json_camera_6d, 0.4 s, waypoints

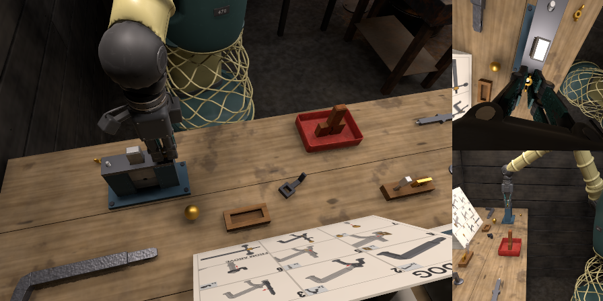R -127 -3 576, -1 54 84, -20 -82 53, 12. Base. Camera 629, 1 -54 -84
{"arm": {"position": [-0.127, -0.003, 0.576], "rotation": [-0.979, 0.166, -0.121, -0.205, -0.823, 0.530], "gripper": 0.012}, "base": [0.000, 0.000, 0.000]}

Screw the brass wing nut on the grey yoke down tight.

{"arm": {"position": [-0.127, -0.003, 0.576], "rotation": [-0.977, 0.173, -0.126, -0.214, -0.822, 0.528], "gripper": 0.026}, "base": [0.000, 0.000, 0.000]}
